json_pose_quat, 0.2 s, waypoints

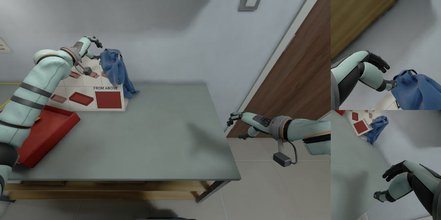R 424 -241 951, 23 12 -97, 84 48 26, 39, tips 13 14 105, 18 65 105, 4 66 105. L 735 288 1090, 76 -20 -62, -60 15 -79, 31, tips 13 -17 104, 17 -61 105, 3 -61 105. Base. Head 0 36. Camera 178 0 1314, 68 0 -73, 0 -100 0
{"right": {"position": [0.424, -0.241, 0.951], "rotation": [0.068, 0.498, 0.857, 0.111], "gripper": 0.039, "thumb": [0.013, 0.014, 0.105], "index": [0.018, 0.065, 0.105], "middle": [0.004, 0.066, 0.105]}, "left": {"position": [0.735, 0.288, 1.090], "rotation": [0.267, -0.553, 0.709, -0.346], "gripper": 0.031, "thumb": [0.013, -0.017, 0.104], "index": [0.017, -0.061, 0.105], "middle": [0.003, -0.061, 0.105]}, "base": [0.000, 0.000, 0.000], "head": [0.001, 0.629]}

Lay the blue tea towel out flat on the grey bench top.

{"right": {"thumb": [0.013, 0.013, 0.105]}, "left": {"position": [0.740, 0.286, 1.087], "rotation": [0.270, -0.551, 0.708, -0.348], "thumb": [0.013, -0.018, 0.104], "middle": [0.003, -0.062, 0.105]}, "head": [0.003, 0.631]}
